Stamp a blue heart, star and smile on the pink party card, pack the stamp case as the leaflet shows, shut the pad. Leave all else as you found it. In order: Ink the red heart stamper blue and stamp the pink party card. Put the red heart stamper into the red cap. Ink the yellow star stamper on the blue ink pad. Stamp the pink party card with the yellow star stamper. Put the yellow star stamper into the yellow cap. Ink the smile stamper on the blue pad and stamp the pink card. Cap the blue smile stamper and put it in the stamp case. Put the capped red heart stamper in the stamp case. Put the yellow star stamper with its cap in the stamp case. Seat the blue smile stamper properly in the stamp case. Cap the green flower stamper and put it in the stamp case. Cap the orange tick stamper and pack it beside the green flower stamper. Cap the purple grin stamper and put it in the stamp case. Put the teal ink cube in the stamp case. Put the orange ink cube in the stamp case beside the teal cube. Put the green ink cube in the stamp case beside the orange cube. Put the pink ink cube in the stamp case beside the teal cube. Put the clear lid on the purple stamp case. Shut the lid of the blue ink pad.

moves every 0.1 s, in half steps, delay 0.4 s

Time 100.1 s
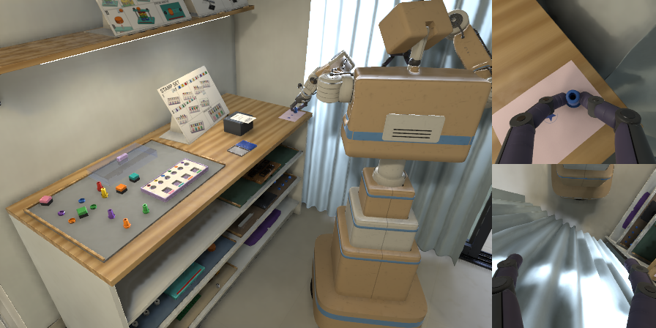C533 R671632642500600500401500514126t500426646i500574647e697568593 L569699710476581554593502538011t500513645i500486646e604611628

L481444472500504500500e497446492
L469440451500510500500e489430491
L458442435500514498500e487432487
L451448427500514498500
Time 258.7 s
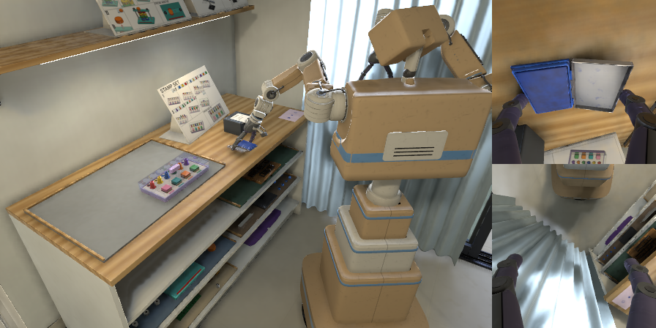C533 R639632615500600500400500497126t500426646i500574647e672568571 L492700608456589511439480423116t500566648i500433648e567603590

L510496505478498516500t500497500
L510498505480498516500i500505500
L508498505480500514500t500497499i500505500
L506500505483500512500t500496499i500505500e500518500
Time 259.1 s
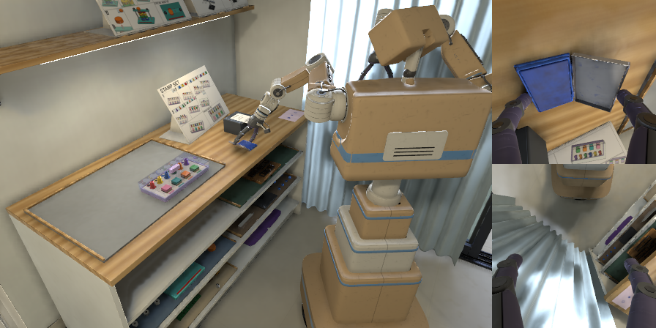C533 R639632615500600500400500497126t500426646i500574647e672568571 L493697610446584497443461428107t500563648i500439648e574606590

L506500503485500510500t500495499i500506500
L506500503487500511500t500495500i500505500
L508500503487500511500t500495500i500505500e500518500
L508500503489500509500t500494500i500504500e496514502
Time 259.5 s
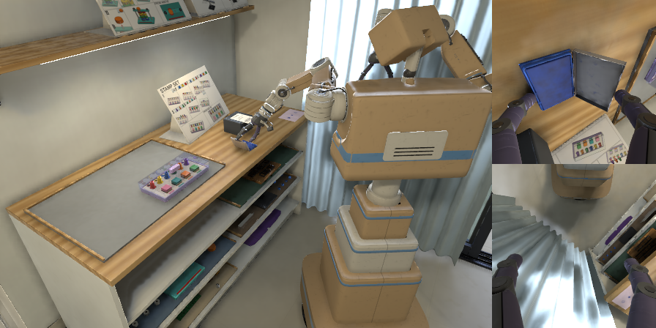C533 R639632615500600500400500497126t500426646i500574647e673568571 L495696612438577487448447433097t500559647i500445648e576610590

L506498501491500507500t500493500i500504500
L506496501493500505500i500505500
L506488503498500502500t500494500i500506500
L506482503504500496500
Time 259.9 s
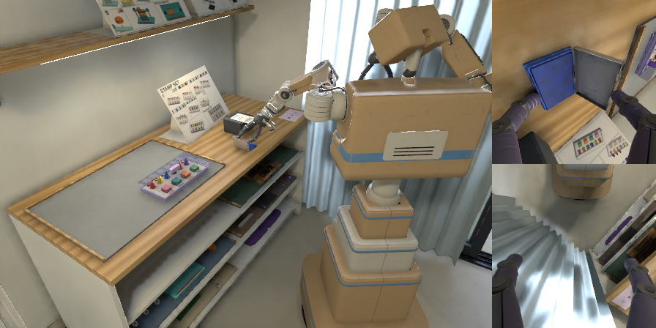C533 R639632615500600500400500497126t500426646i500574647e673568571 L496696613433572481451439437089t500555647i500450648e577612590

L497486492513500489500t500499500i500499500
L488498481522500482500t500505499i500493499e476456502
L486508478528500479500t500509500i500489499e466460502
L493512487528500479500t500499500i500498499
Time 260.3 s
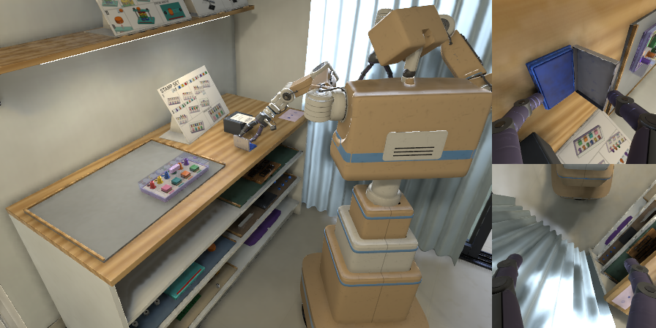C533 R639632615500600500400500497126t500426646i500574647e673568571 L497694614432571480452437439076t500548647i500455648e577612589

L508506505518500486500t500492500i500507499
L520498522t500486500i500511500
L525490529
L525486527502500498500t500493500i500509500
